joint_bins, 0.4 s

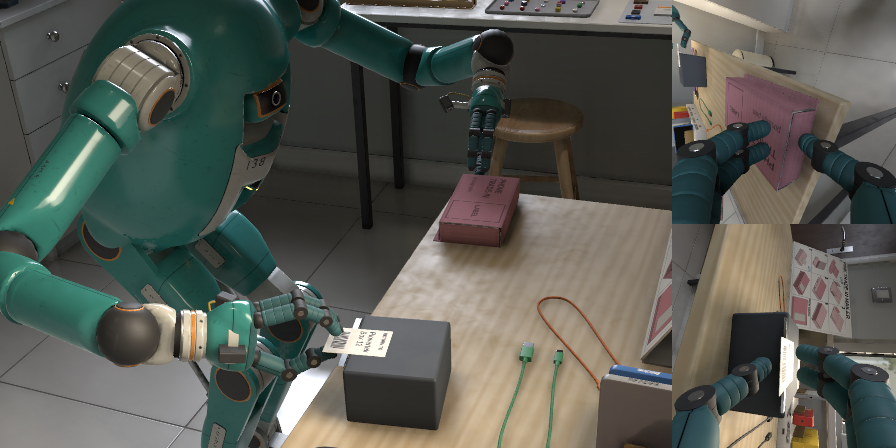R joints 1 57 36 94 132 -51 -74, 482 -493 79, 81 55 -22, 18 12 98, 22, tips 0 -20 145, 12 19 146, -12 19 146. L joints 56 51 -16 111 88 -73 -31, 501 89 47, 11 -76 -65, -17 63 -76, 25, tips 0 22 145, 12 -20 146, -12 -21 147. Torso joints 350. Base. Camera 915 -1310 725, -39 79 -47, 91 41 -8

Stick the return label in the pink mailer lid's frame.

128 130 125 129 131 131 127 34 128 131 128 128 125 128 128 125 128 128 128 128 128 128 128 128 51 128 128 128 128 128 128 128 128 128 128 128 128 128
